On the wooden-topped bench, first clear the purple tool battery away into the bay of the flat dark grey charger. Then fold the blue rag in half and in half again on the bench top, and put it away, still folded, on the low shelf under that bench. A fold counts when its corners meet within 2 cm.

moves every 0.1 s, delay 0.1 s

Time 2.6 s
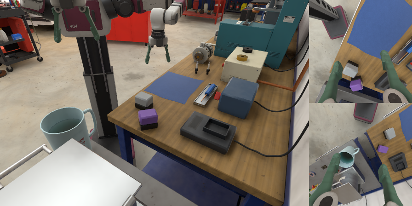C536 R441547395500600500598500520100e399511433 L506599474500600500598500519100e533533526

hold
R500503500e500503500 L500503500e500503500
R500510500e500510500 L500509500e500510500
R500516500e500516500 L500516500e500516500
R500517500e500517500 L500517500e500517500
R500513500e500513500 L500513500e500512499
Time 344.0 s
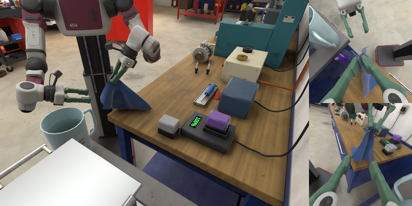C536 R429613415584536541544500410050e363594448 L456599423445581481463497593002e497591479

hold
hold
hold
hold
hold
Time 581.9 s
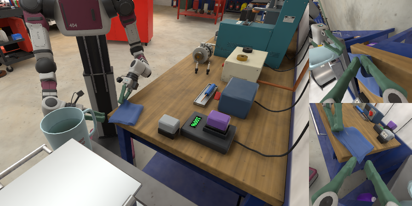C536 R443639410589542515528473408027e371596453 L458640439463562431522578558002e473605536

R511484505490486502500
R512487506490486503500
R512493506489486503500
R512498507490487502500
R512501508491488502500
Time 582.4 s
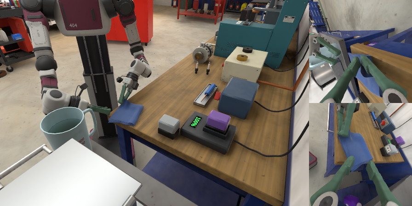C536 R449632412581551528552458426034e376591448 L458640439463562431522578558002e473605536

R512502508491489502500
R511503508492491502500
R510504508493492502500
R509505507494493502500
R508505505495494502500
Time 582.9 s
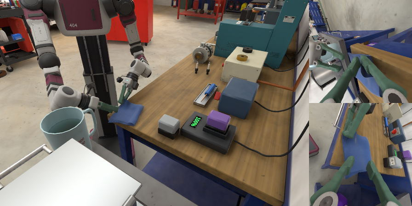C536 R456633417572560535568449447034e383586445 L458640439463562431522578558002e473605536

R505503503
R501501501499499500500
hold
hold
hold
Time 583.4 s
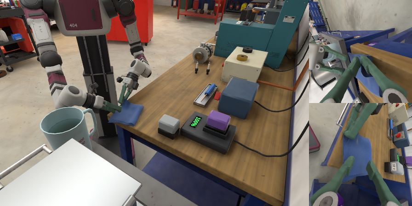C536 R458634418570562536571448452034e384585445 L458640439463562431522578558002e473605536

hold
hold
hold
hold
hold
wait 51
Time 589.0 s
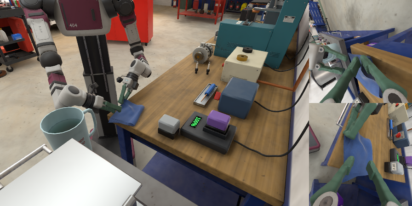C536 R458634418570562536571448452034e384585445 L458640439463562431522578558002e473605536

hold
hold
hold
hold
hold
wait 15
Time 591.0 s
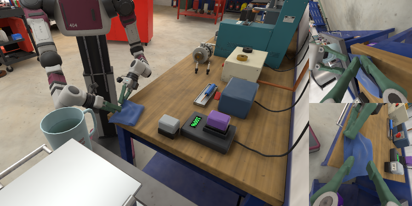C536 R458634418570562536571448452034e384585445 L458640439463562431522578558002e473605536

hold
hold
hold
hold
hold
hold
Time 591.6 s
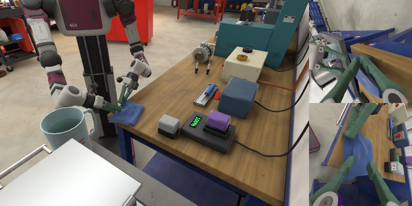C536 R458634418570562536571448452034e384585445 L458640439463562431522578558002e473605536

hold
hold
hold
hold
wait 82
R501501500496496500500
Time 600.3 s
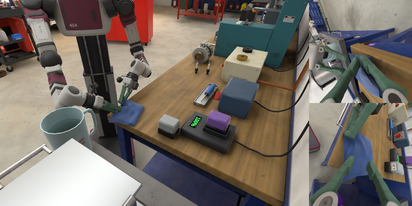C536 R458634418570562536571448452034e384585445 L458640439463562431522578558002e473605536

R501501500492492499500
R501502500491491499500
R501504500491492499500
R501505499493494499500
R501506499495496500500
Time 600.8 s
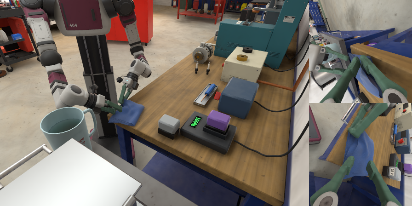C536 R458636418566565536575442468034e386583443 L458640439463562431522578558002e473605536

R500506499497498500500
R500506499499499500500
hold
R500502500
R501502502 L502500502
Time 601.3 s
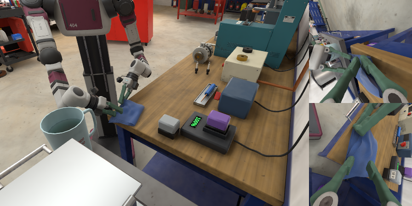C536 R459638418565567536576440474034e388580441 L458640439463562431522578558002e473605536

R502501504501500500500 L503500504
R504501506501499500500 L504500506
R505501508501499500500 L506500508
R505501508501499500500 L506500509
R505501508501499500500 L505500508
